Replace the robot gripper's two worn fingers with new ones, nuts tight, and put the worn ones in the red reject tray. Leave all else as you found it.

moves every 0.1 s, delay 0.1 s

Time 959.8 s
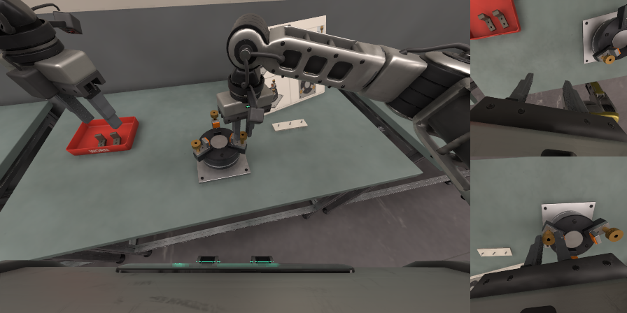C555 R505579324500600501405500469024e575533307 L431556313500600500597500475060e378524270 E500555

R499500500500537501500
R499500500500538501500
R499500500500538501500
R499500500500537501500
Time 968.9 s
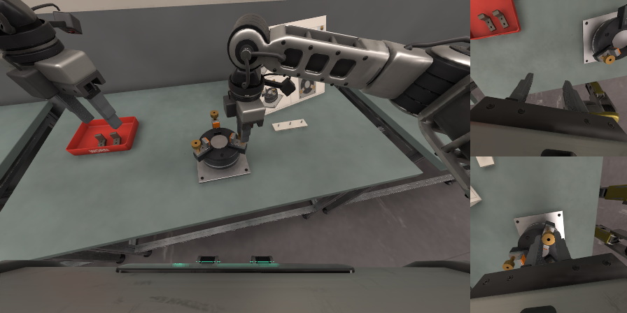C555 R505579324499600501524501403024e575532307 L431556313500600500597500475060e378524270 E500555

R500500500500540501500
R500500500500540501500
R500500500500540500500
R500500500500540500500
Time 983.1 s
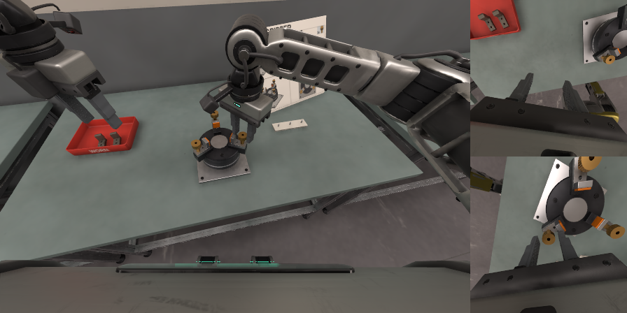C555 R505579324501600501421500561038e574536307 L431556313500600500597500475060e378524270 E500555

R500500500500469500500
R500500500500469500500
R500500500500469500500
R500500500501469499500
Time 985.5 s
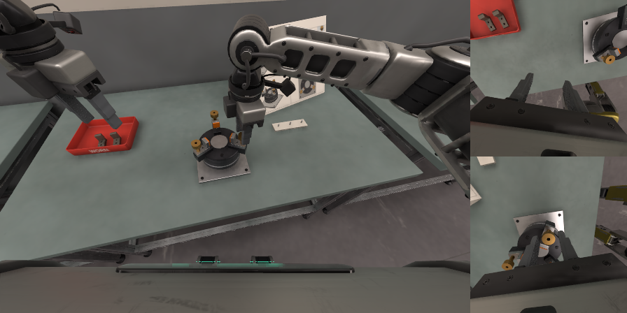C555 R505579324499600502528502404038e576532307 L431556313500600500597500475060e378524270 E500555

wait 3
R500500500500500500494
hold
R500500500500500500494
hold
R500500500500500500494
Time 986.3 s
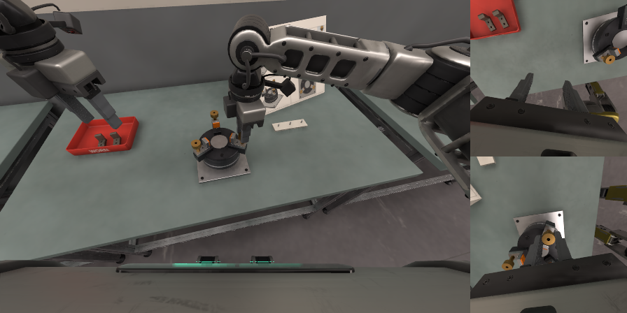C555 R505579324499600502528502404025e576532307 L431556313500600500597500475060e378524270 E500555

hold
hold
hold
R500500500500500500494
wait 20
R500500500500508500500
R500500500500523500500
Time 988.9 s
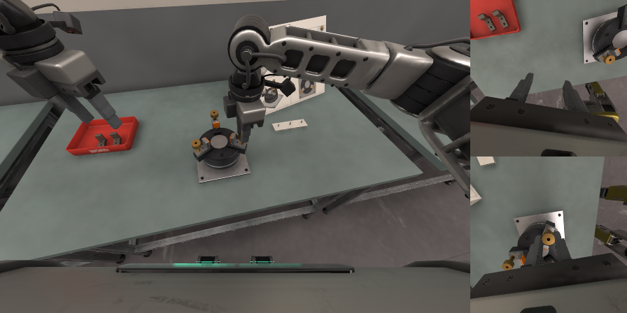C555 R505579324499600502528502404024e576532307 L431556313500600500597500475060e378524270 E500555

R500500500500535500500
R500500500500540500500
R500500500500540501500
R500500500500540501500
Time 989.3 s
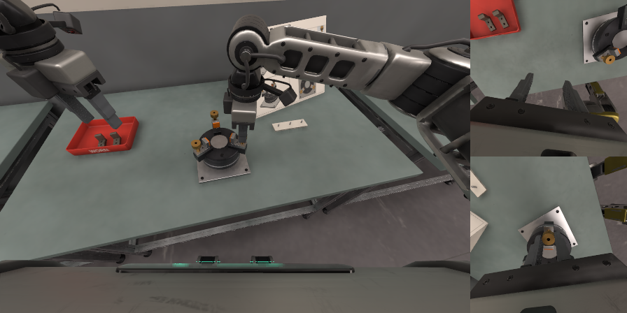C555 R505579324500600502483502401024e575532307 L431556313500600500597500475060e378524270 E500555

R500500500500540501500
R500500500500540500500
R500500500500540500500
R500500500500540501500
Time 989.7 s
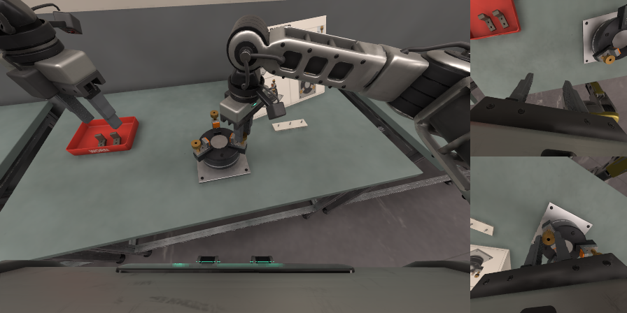C555 R505579324500600502431502428024e575533307 L431556313500600500597500475060e378524270 E500555

R500500500500541501500
R500500500500541501500
R500500500500540501500
R500500500500540501500
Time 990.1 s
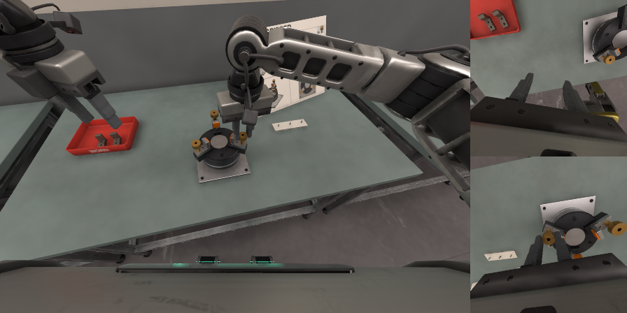C555 R505579324501600502402501480024e575534307 L431556313500600500597500475060e378524270 E500555

R500500500499540501500
R500500500499540501500
R500500500500540501500
R500500500500540500500
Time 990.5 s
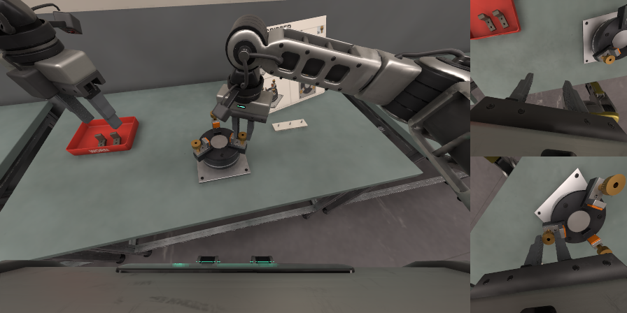C555 R505579324501600501408500538024e574535307 L431557313500600500597500475060e378524270 E500555

R500500500500540500500
R500500500500541501500
R500500500500541501500
R500500500500533501500
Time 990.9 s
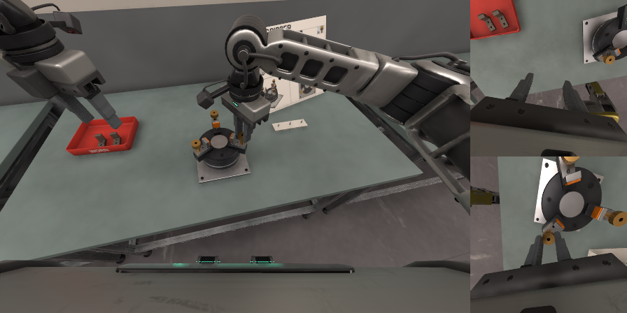C555 R505579324501600501445500584024e574537307 L431556313500600500597500475060e378524270 E500555

R500500500500517500500
hold
hold
R500500500500500500515
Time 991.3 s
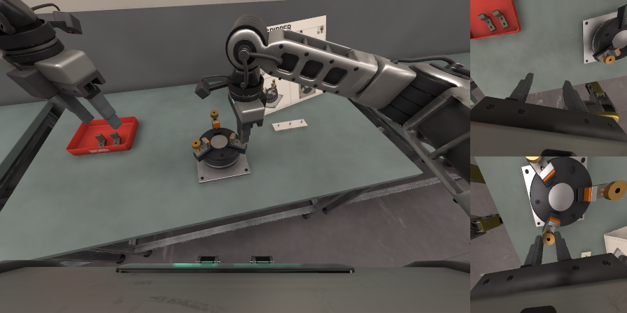C555 R505579324501600500473500596024e574537307 L431556313500600500597500475060e378524270 E500555

R500500500500500500514
hold
hold
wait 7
R500500500500494500500
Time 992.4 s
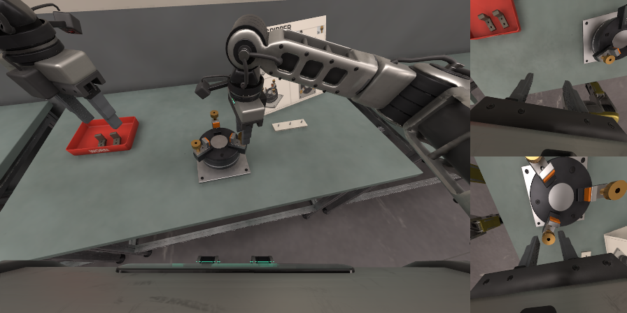C555 R505579324501600500473500596038e574537307 L431556313500600500597500475060e378524270 E500555

R500500500500482500500
R500500500500473500500
R500500500500469499500
R500500500500469499500
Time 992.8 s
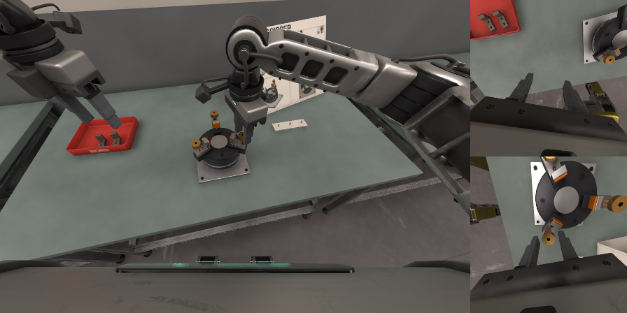C555 R505579324500600500452500587038e574537307 L431556313500600500597500475060e378524270 E500555

R500500500500469500500
R500500500500469500500
R500500500500469500500
R500500500500469500500
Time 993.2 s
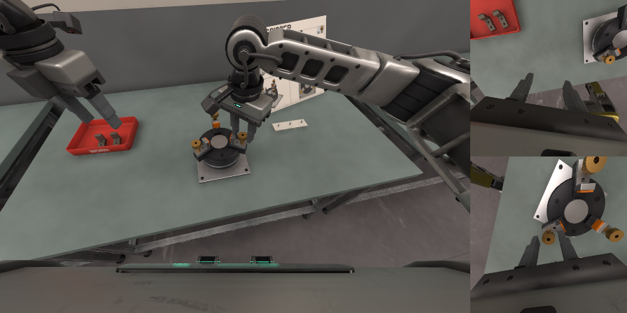C555 R505579324501600501417500556038e574536307 L431556313500600500597500475060e378524270 E500555

R500500500500469500500
R500500500500469500500
R500500500501469499500
R500500500501469499500
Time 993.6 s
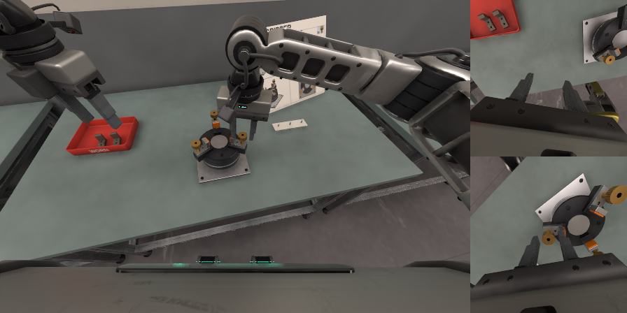C555 R505579324501600501401500513038e574535307 L431556313500600500597500475060e378524270 E500555

R500500500500469500500
R500500500500469500500
R501500500500469500500
R500500500500468500500
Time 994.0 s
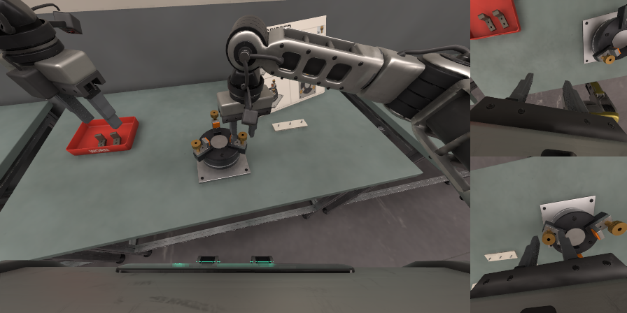C555 R505579324501600502405501468038e575534307 L431556313500600500597500475060e378524270 E500555

R500500500500469499500
R500500500500469499500
R500500500500469500500
R500500501500469500500
